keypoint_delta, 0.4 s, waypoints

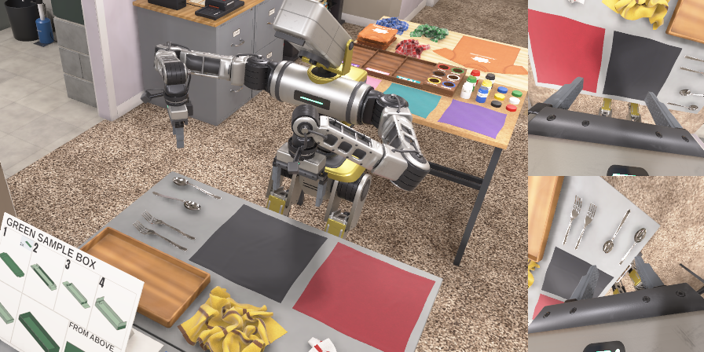R -213 881 1370, 0 100 0, -28 0 96, 65. L 125 839 1071, 0 100 0, -86 0 51, 110. Base. Camera 1952, 3 59 80, 100 -5 0

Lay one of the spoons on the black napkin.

R514539532476499508524499491 L500500500 B500500500
